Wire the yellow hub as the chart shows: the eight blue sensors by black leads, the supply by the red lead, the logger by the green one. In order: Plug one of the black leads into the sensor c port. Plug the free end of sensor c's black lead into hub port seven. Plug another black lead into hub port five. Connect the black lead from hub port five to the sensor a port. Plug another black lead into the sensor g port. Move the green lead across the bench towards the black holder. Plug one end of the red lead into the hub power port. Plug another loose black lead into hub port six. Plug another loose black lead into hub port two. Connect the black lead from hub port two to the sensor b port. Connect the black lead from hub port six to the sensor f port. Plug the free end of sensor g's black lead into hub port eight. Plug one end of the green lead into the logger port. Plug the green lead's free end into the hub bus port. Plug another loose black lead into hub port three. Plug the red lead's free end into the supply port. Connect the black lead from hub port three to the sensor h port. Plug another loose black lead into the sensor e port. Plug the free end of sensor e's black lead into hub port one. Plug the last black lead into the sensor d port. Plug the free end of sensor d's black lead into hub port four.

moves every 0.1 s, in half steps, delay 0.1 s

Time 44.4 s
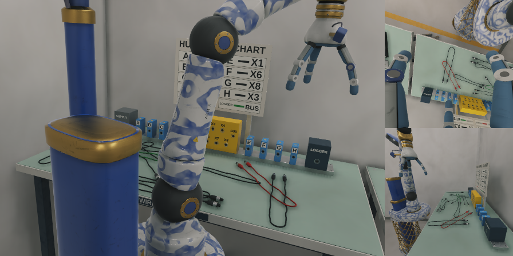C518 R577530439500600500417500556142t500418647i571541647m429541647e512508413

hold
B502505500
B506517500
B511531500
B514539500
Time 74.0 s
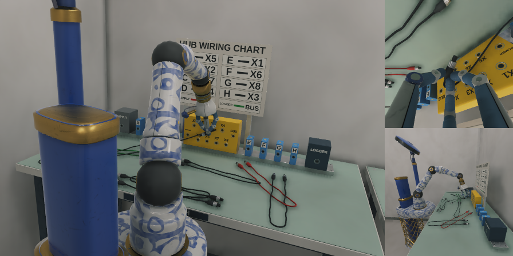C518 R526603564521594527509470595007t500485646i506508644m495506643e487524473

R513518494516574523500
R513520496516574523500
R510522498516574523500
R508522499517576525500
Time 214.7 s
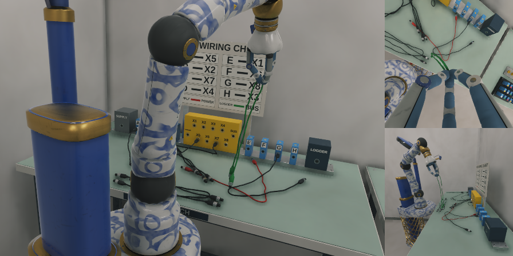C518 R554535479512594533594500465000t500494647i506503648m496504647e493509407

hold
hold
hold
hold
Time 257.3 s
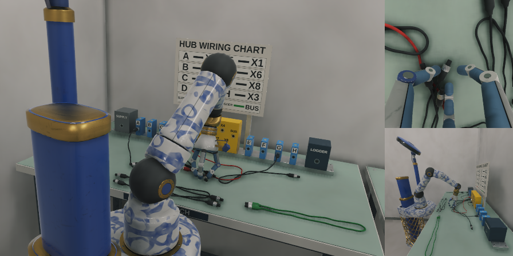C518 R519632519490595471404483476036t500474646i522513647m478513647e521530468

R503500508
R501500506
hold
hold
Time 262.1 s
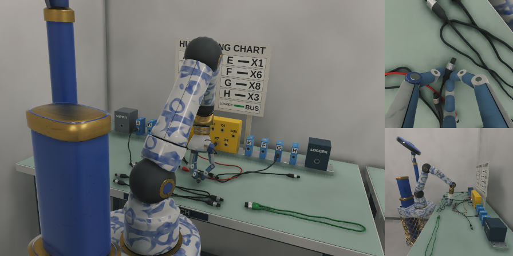C518 R514629509496597476402502522009t500483647i506507644m492507644e510519460

R499516494498514502500
R500510498498508502500
hold
hold
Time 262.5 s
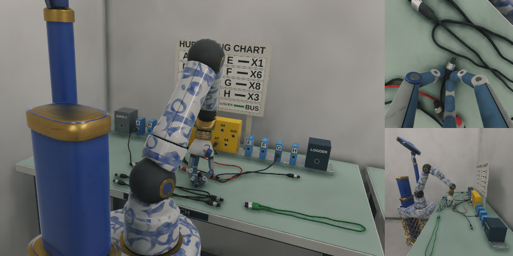C518 R514633508492597475405500531009t500483647i506507644m492508644e511521461

hold
Rt500509496i495494496m505495496
Rt500503499i498498499m502498499
Rt500499500i501500500m499500500
Rt500499500i501501500m499500500
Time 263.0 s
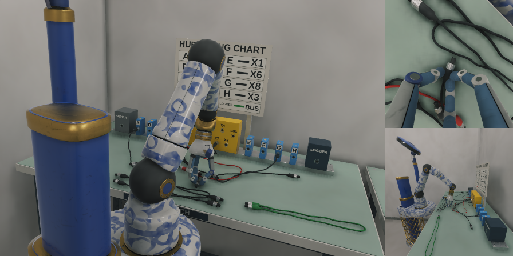C518 R514633508492597475405500531010t500482647i507508644m492508644e512521461

Rt500499500i502501500m498501500
R500498500t500498499i502501500m498501500
R498496502500490500500t500495500i507503501m493503501
R497494505502482500500t500493500i510504502m489503502
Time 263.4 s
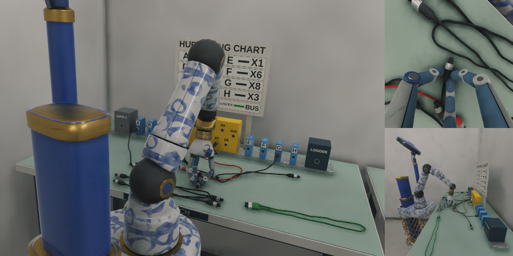C518 R514632508492596475405500530015t500480647i509509644m490510644e512521461

R499498504502486500500t500496500i510503502m489503502
R502500502500494500500t500499500i507502502m494501502
R502500500i504501501
Ri503500501m499500501
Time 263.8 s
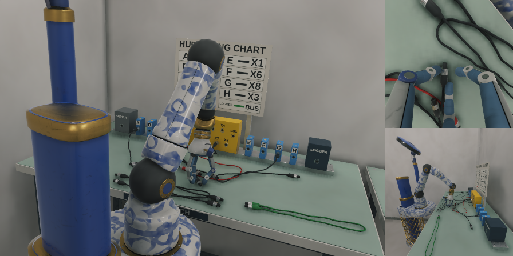C518 R514632508494597475402500522031t500475647i519512646m480512646e511521461

Ri502500500
Rm498500500
hold
hold
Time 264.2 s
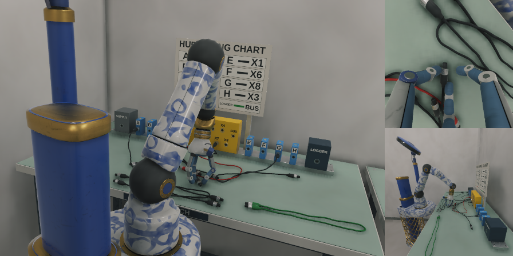C518 R514632508494597475402500522033t500475647i521512647m479512646e511521461

R500502500m498500501
hold
hold
R503500508
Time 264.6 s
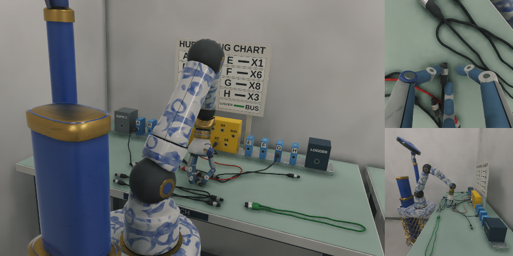C518 R514632508494597475402500522033t500475647i521512646m480512646e511521461

R507500515
R507502519
R505502517m497501501
R502502512
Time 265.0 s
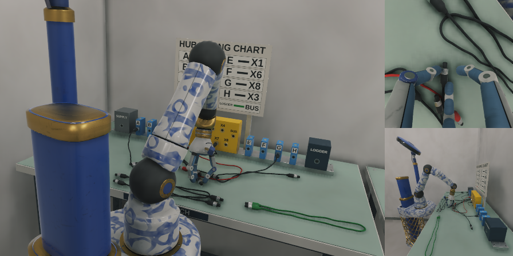C518 R515632511494597475402500522032t500475647i521512646m480512646e512522463

R501502506m496501501
Rm495501502
Rm494501502
hold
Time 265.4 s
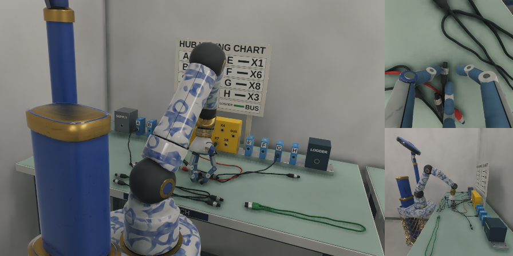C518 R515632512494597475402500522032t500475647i521512646m481512646e513523464

hold
Rm493501502
Rt500504500i498499500m498499502
R500504500501500496500t500506499i496498500m502498501
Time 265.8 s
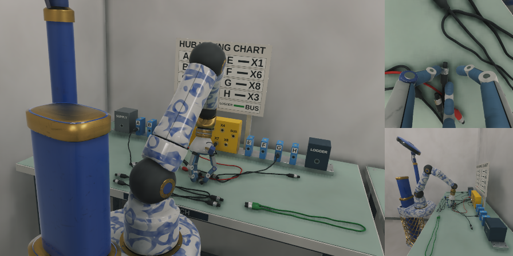C518 R515632512494597475402500522032t500475647i521512647m481512646e513523464

R498506502500500490500t500506499
R498510500500500488500t500500499i496497500m499500500
R498512500500500488500i496497500
R500510498498500490500i496497500
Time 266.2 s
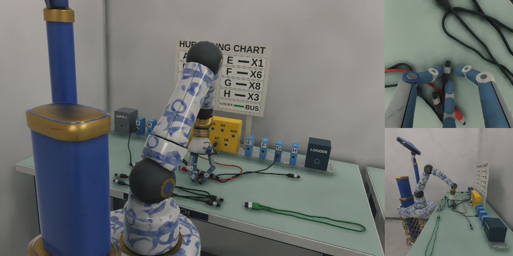C518 R515633513501597476403507522023t500478646i516509647m485511644e510522464

R499510496499500494500i496498500m495501502
Rt500499500i495498500m494501503
Ri495498500
R502508498498500498500i495497500m493502504
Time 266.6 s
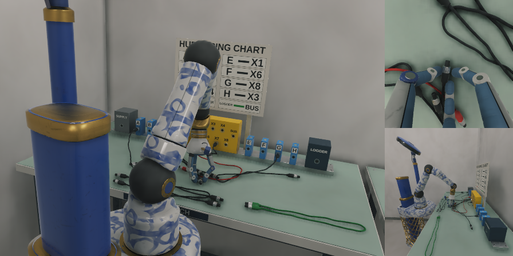C518 R515633513504597476403509522020t500477646i511507647m486510643e509522465

Ri495497500
Ri495497500
Ri495497500
Rt500503499i495497497m497500502
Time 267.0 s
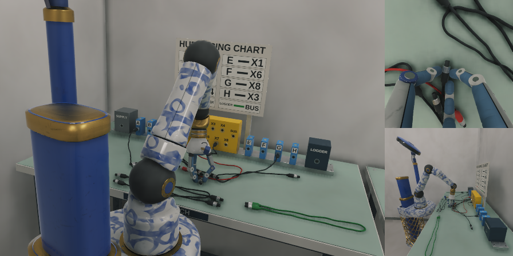C518 R515633513504597476403510522018t500476646i508504647m485510644e509522465

R504508497t500509497i489493492m505496498
R504502497t500515494i482490487m513492494
R502494498t500516493i484490487m513491493
R500478498t500513494i490489492m508494496
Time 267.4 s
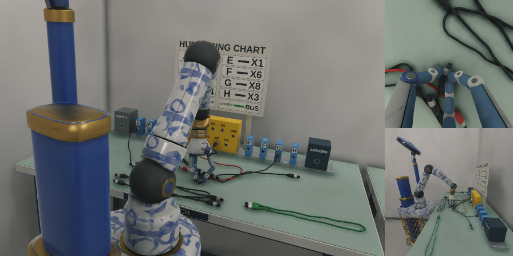C518 R515633513504597475403510522009t500480646i501505644m490506642e509522465

R500466500t500510496i494490495m504497499
R502454500
R502450500
R500452500i494489494m505497497
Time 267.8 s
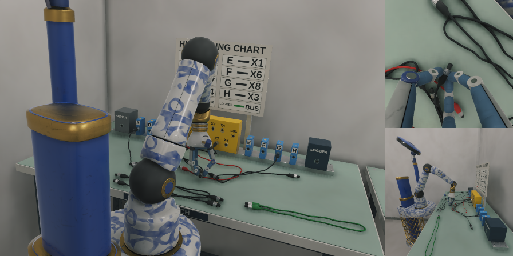C518 R516625513504597476403510522009t500480646i502504645m490506643e508520462

R500462500t500512495i493488493m506496497
R500480500t500511495i494489494m505497497
hold
Ri495489494
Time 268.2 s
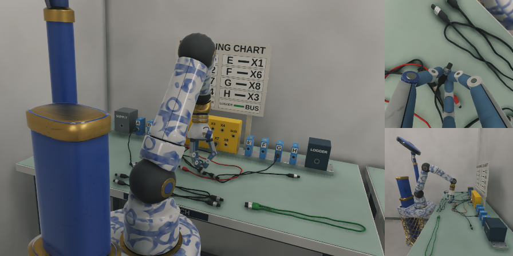C518 R515619513504597475403510522009t500479646i502504645m490506642e505517458

R500500500
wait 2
Ri495488495
R500498500500502500500
R500492502502510498500
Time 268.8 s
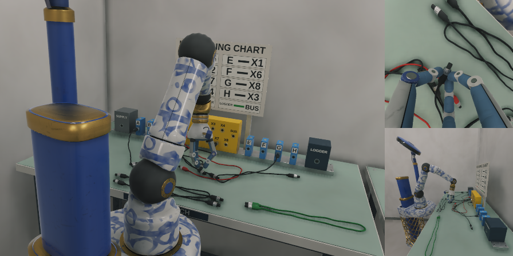C518 R515619513504597475403510522008t500479646i502504645m490506642e505518459

R501486506505520493500
R502476510508534490500t499512495i496487494
R503470516510546488500
R505462526514562487500
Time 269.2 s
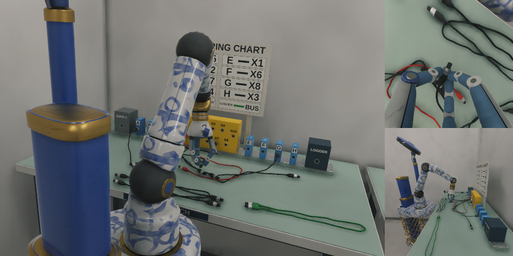C518 R516616514505597478407513535008t500479646i503504646m491506642e504516457

R504458534516572485500t499514493i494486492m506496496
R505460540518578485500i495487493m504497497
R506466546520578486500t499515493i493485492m506496496
R507472550521578490500t499516492i491484490m508495495
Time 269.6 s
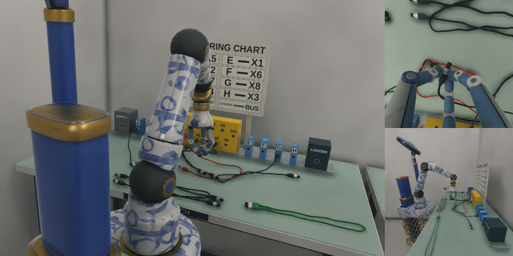C518 R517607522507599488443514581008t500480646i503504645m491506642e500515456

R505476552521580492500t499516492i490484490m508494495
R506482554521580494500t499517492
R506486554522580496500t499517492
R508492553522580498500
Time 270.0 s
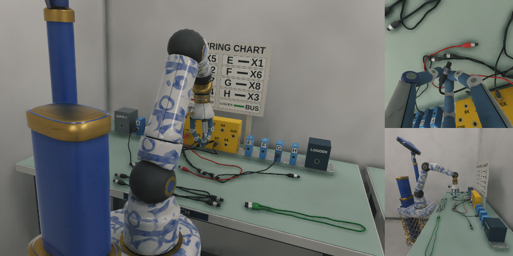C518 R518603534508600498497502600007t500480646i503503646m492505641e498516459

R506496556522578500500
R506498558523578502500
R506502556523578504500e502512524
R508506553523580506500t499517491i491483490
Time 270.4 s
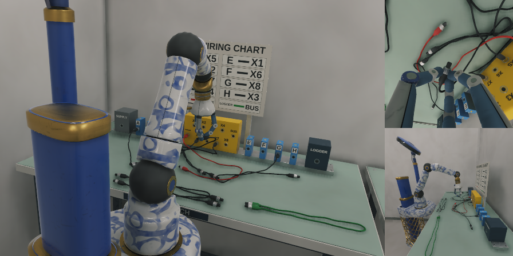C518 R519602544509599508546489588007t500480646i503503646m492505641e498518463

R508510555524580508500
R506514556524578510500
R507520552524576512500
R507526550525578514500
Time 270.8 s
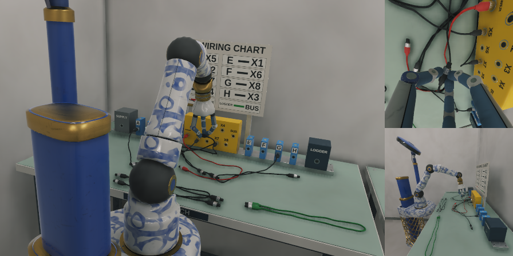C518 R521604556511598518587482547007t500480646i504503646m492505641e497521469

R509530547525576516500
R508538543526576520500
R506542535526572520500
R507546529519556515500
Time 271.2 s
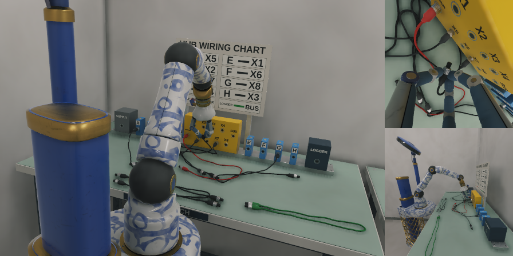C518 R522610567513595528599490490007t500480646i504503646m492505641e496525475

R506544523514538510500t499518491i492483490
R505540517507520507500
R504530511
R503518506t499512494i496488494m502498499
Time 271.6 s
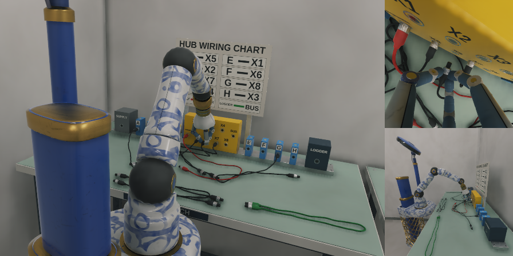C518 R524619572514593533592500460007t500480646i504503646m493505641e495529480

Rt499512494
Rt499513494
R500498500502500500500t499513494
hold
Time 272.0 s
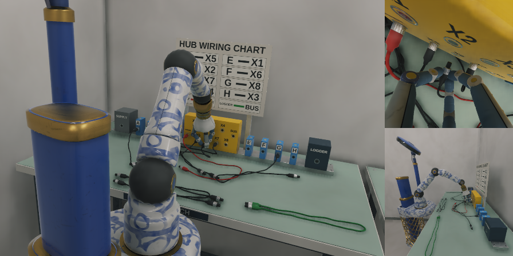C518 R524621573514593534592501460008t500479646i504503646m492506642e495530481

hold
hold
hold
R500500498
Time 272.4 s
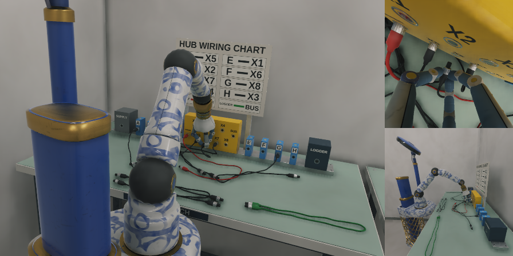C518 R524621573514593534592501460008t500479646i504503646m492506642e495529481

R500502500
R503504506502508500500
R508508513506516499500
R509506515506514499500
R504502513
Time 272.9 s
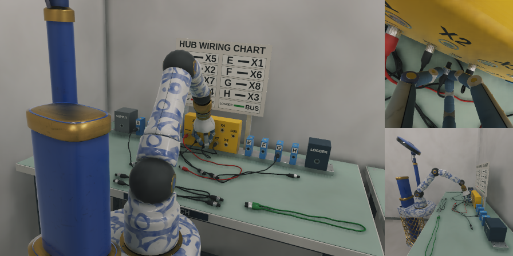C518 R525622574516592535589501455008t500479646i504503646m492506642e494530482

R504498509
R503500506
R503500504
R503500506
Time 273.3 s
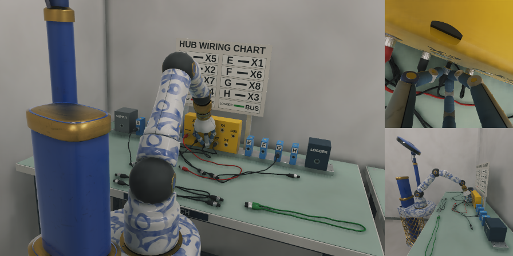C518 R526622576517592536588502453008t500479646i504503646m492506642e494532483

R503498506
Rt499513494i495487494m503497498
R503498506t499515493i493486493m505496497
Rt499516492i491485491m507495495
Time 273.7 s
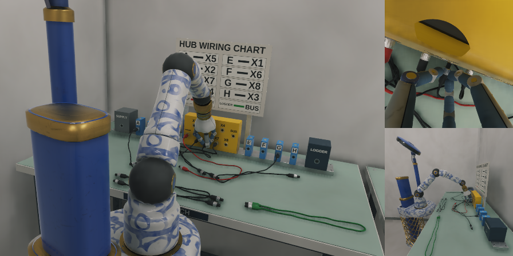C518 R526622577517592536588502453008t500480646i504503645m492506642e494532484

Rt499517492i491484490m508495495
Rt499517491
R500498502t499517491
R497498494498500500500
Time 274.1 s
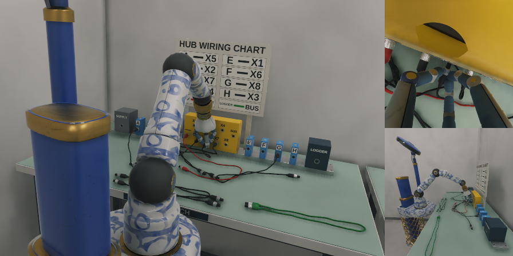C518 R526622577517592536588502453007t500480646i503503645m492505641e494532484

R493496485494500501500
R490496477492500501500t499515493i494486493m505497497
R490496477494502503500t499512495i496488495m502498499
R494498487496502503500t499512495
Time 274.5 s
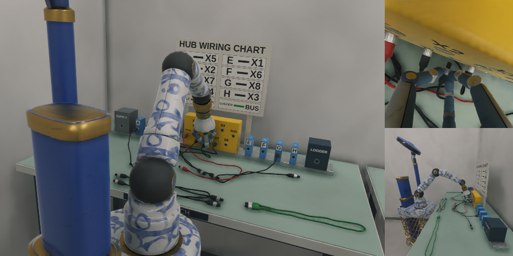C518 R525621574516593533588501453007t500480645i503503645m492505641e493531483

Rt499513494
Rt499513494
hold
hold
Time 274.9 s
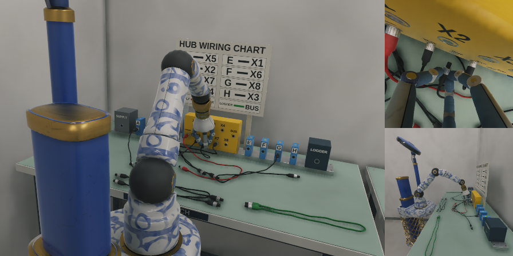C518 R524621573516594531588501452008t500480646i504503646m492506642e493530482

hold
hold
R498496511502498500500
R495494519506498497500
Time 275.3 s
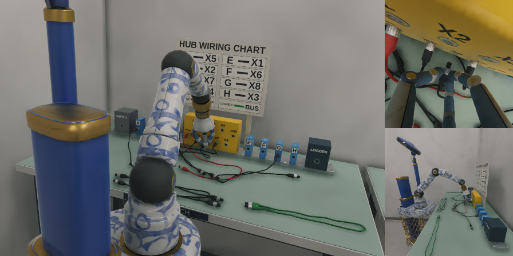C518 R524621573516594531588501453008t500480646i504503646m492506642e493530482

R494494525508498497500
R494494523506498497500
R500496520504498499500
R502498514
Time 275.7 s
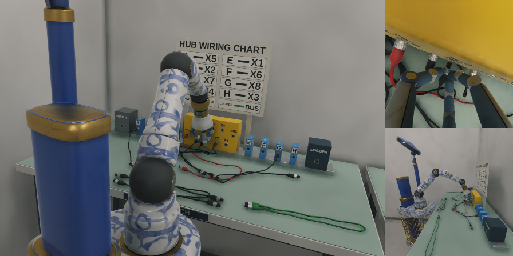C518 R523620578517592535589501454008t500480646i503503646m492506642e492532484

R506498511
R506500511t499514493i495486493m505497497
R506500511t499515493i493485492m507496496
R504500511t499516492i492484490m509494494
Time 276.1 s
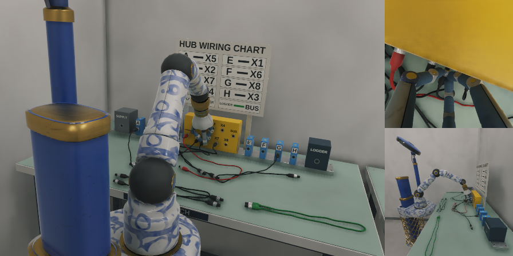C518 R523620579516592535589502455007t500481645i502503645m491506642e493533484

R506500511t499516492
R506500511t499515493
R506500511t499515493
R506502511
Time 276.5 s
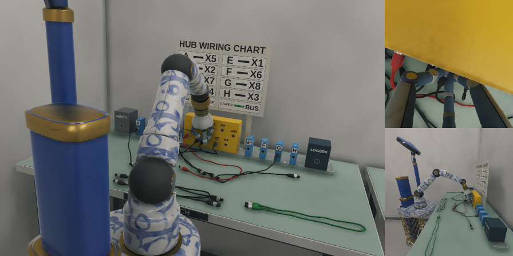C518 R523619579516592535589502455006t500481645i501503645m491505641e493533485

Rt499515493i494483491
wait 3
R504504501500502500500
R505504493498502500500
R503506485t500513494i485489487m508495495
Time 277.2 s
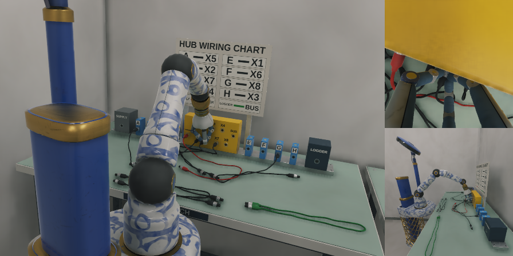C518 R523619579516592535589502455006t500481645i502503645m491505641e493533485

R502504477496500501500
R498500476496500501500
R498502478494500501500
Rt500514494i484488487m509494495
